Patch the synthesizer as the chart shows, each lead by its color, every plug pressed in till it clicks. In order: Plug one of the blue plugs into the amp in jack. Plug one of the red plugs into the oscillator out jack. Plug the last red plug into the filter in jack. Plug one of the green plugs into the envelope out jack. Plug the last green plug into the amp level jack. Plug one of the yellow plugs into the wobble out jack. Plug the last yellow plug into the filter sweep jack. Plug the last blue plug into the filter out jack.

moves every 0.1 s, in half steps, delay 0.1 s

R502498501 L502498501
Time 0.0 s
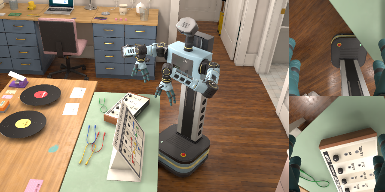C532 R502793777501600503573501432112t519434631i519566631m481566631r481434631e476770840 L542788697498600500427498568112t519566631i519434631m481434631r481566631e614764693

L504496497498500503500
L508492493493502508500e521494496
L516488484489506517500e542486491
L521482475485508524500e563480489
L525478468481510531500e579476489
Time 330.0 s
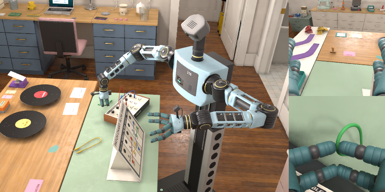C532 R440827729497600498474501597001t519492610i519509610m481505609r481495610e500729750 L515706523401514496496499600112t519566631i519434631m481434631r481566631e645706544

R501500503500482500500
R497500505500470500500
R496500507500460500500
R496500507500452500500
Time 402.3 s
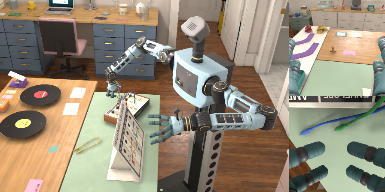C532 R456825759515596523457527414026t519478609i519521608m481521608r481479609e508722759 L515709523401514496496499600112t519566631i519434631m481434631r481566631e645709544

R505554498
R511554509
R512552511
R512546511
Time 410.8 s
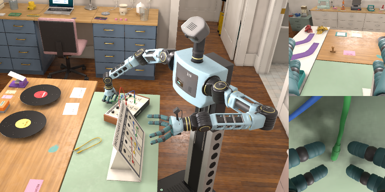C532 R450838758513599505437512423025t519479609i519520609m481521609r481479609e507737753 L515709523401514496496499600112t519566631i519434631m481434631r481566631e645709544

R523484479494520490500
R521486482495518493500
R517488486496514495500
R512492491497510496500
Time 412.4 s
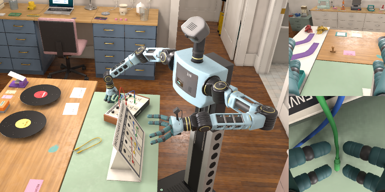C532 R454835754520598499428514432009t519487609i519513609m481514609r481487609e507735755 L515709523401514496496499600112t519566631i519434631m481434631r481566631e645709544

Rt500505500i500495500m500495500r500505500
Rt500505500i500495500m500495500r500505500
Rt500505500i500495500m500495500r500505500
Rt500505500i500495500m500495500r500505500
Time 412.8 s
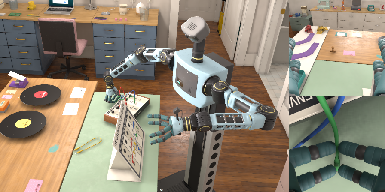C532 R454835754520598499428514432001t519492610i519509610m481508609r481492609e507735755 L515709523401514496496499600112t519566631i519434631m481434631r481566631e645709544

Rt500501499i500499499m500495500r500505500
Rm500495500r500505500
Rm500494499r500506499
Rt500503498i500497498m500497497r500503497
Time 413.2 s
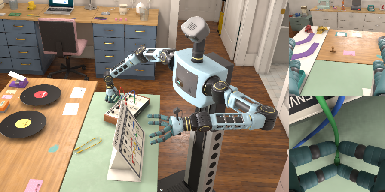C532 R454835754520598499428514432001t519492610i519509610m481506611r481494612e507735755 L515709523401514496496499600112t519566631i519434631m481434631r481566631e645709544

Rt500505497i500494496m500495494r500505494
Rt500504497i500495497m500495495r500505495
hold
hold
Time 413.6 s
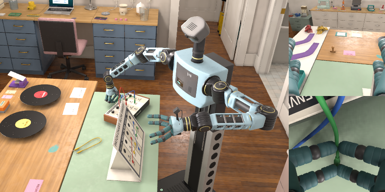C532 R454835754520598499428514432000t519493610i519509610m481506610r481494610e507735755 L515709523401514496496499600112t519566631i519434631m481434631r481566631e645709544

hold
R502490501e500492500 L502492501e498494499
R502478501e500478500 L502478501e498480499
R502460501e500462500 L503460502e498464499
R503442499e501444503 L504442500e498450499
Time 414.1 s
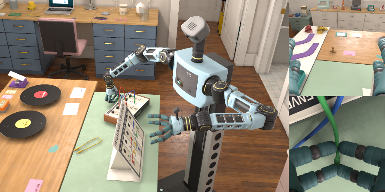C532 R454833754520598499428514432000t519493610i519509610m481506610r481494610e507732755 L515707523401514496496499600112t519566631i519434631m481434631r481566631e644707544

R503430499e500434504 L504430500e498444499
R503430499e501434503 L504432500e498442499
R503432499t500504497i500494496r500505496e499436502 L502434501e498440499
R502438501m500495496e500440500 L502438501e498440499
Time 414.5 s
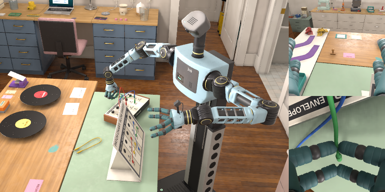C532 R454823754519598499428514432000t519493610i519509609m481506610r481494610e507722755 L515697523401514496496499600112t519566631i519434631m481434631r481566631e644698544

R502444501e498444499 L502444501e498442499
R502446501e501448498 L503446499e500446500
R502444501e501446498 L504444500e500444500
R503440499r500506496e500442500 L504440500e498442499
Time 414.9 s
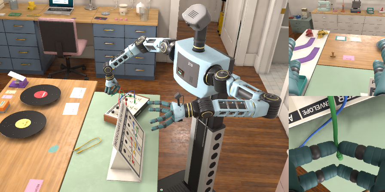C532 R454815754520598499428514432000t519493610i519509609m481506610r481494610e507714755 L515689523401514496496499600112t519566631i519434631m481434631r481566631e644689544

R503442499e500444500 L504442500e498442499
R503450499m500494496e499452497 L502450501e498446499
R502464501e499466493 L502464501e500454500
Rt500505497i500493496 L502480501
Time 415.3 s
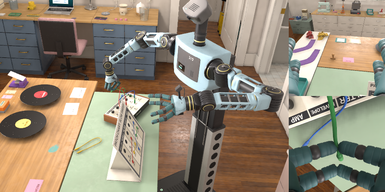C532 R454807754520598499428514432000t519493610i519509609m481506610r481494610e507706755 L515680523401514496496499600112t519566631i519434631m481434631r481566631e644681544

hold
Rm500494495r500506495
hold
Rt500505496i500493495m500493495r500507495
